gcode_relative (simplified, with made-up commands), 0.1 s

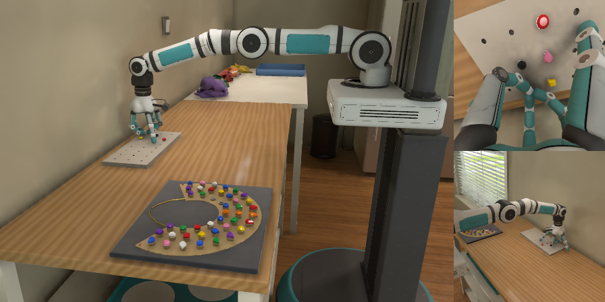R 821 -15 23, 3 0 -100, 94 35 2, 9, tips 0 -12 132, 104 -34 137, 8 10 132, -7 11 132, -104 -34 137. Base. Camera 260 1251 444, 18 -92 -34, -98 -19 -1

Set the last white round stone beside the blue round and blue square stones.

G91 G1 X0.1 Y0.2 Z7.3 A0.0 B0.0 C0.0 S0.0
M100 (thumb) 0.0 -0.5 1.4
M100 (index) -1.9 0.6 1.5
M100 (middle) 0.0 1.0 1.0
M100 (little) 1.3 0.6 0.5
